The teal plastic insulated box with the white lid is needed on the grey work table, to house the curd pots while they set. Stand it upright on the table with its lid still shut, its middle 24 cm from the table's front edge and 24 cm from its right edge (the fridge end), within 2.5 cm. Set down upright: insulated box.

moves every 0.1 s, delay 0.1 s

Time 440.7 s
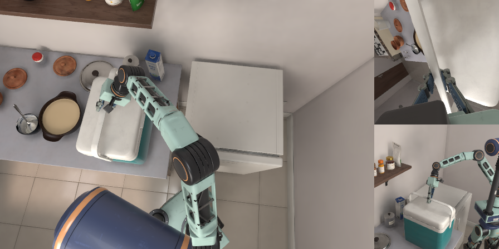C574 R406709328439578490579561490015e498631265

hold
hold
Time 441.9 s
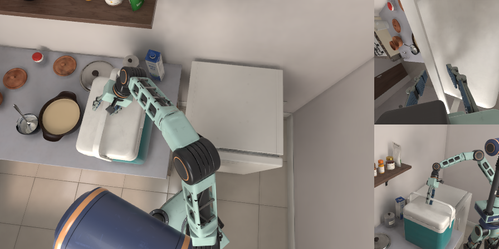C574 R407712328439579490580560490059e498631266

hold
R502496500500500500530
R506491501
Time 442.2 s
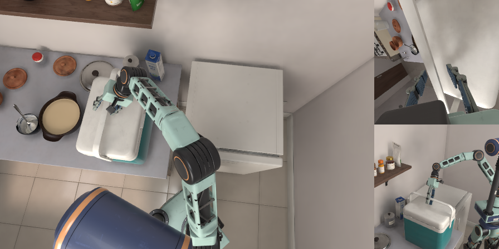C574 R407711328439579490580560490059e498631266

R513483502
R519477503
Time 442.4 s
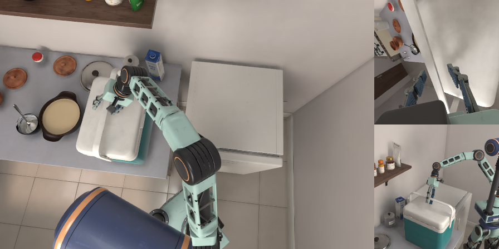C574 R409709328439579490579560490076e499630264

R525469504
R527464504
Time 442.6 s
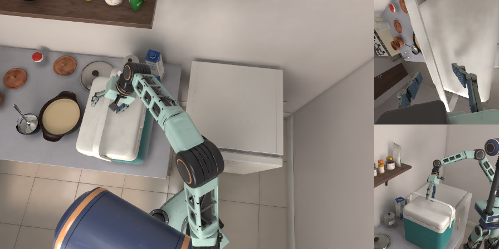C574 R413703329439579490579560490089e501628262

R525467504
R521473503
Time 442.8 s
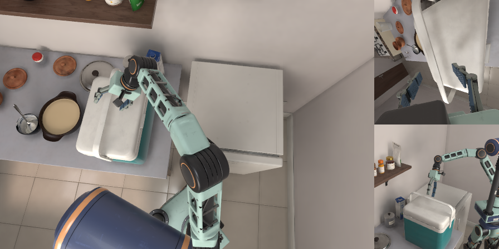C574 R419695330439579491579560490089e503626260

R514482502
R508489502
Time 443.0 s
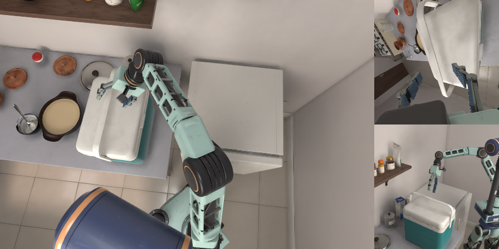C574 R424690331439579491579560490089e504625258

R504495501
hold
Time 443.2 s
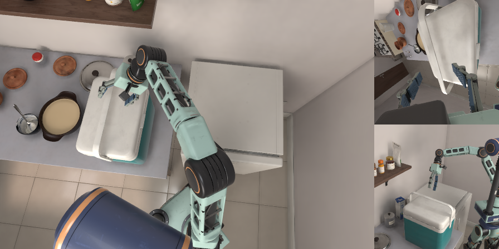C574 R425688331439579490579560490089e505625258

hold
hold
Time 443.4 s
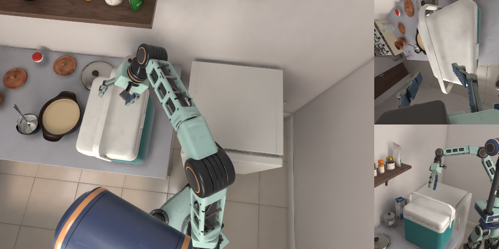C574 R425688331439579490579560490089e505625258

hold
hold
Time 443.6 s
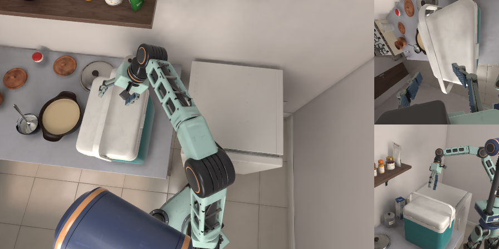C574 R425688331439579490579560490089e505625258

hold
hold
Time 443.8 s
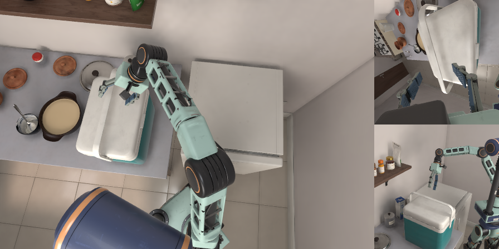C574 R425688331439579490579560490089e505625258

hold
hold
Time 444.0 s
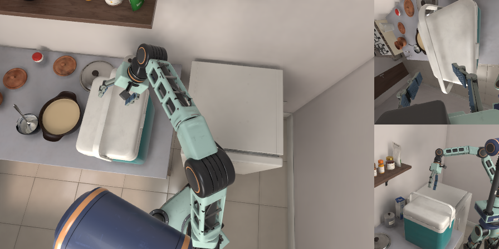C574 R425688331439579490579560490089e505625258

done
